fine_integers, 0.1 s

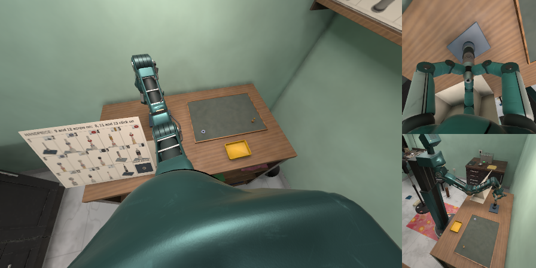R 668 24 979, 0 0 -100, -96 -29 0, 13, tips 0 -16 136, 12 7 136, -13 7 136. Base. Camera 98 -25 1493, 48 -19 -86, -36 -93 0
66834,2423,97889,-25239,18694,39,1350,0,-1590,13573,1244,718,13556,-1289,744,13567,0,0,0

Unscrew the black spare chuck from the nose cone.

66864,2456,98056,-26140,17404,42,0,0,-445,12786,-259,-84,12368,187,-142,12385,6,2,-1
